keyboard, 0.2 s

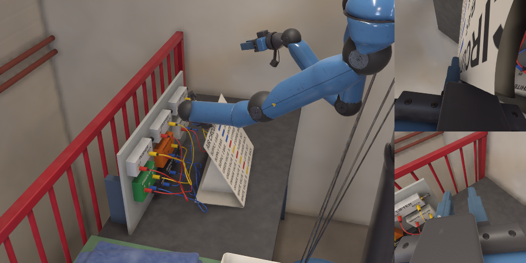R 184 685 1770, -68 35 64, 69 0 73, 28. L 47 904 1541, 46 58 68, -87 45 21, 7. Base. Camera 1157, -2 53 85, 100 3 0

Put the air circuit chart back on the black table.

L> z21
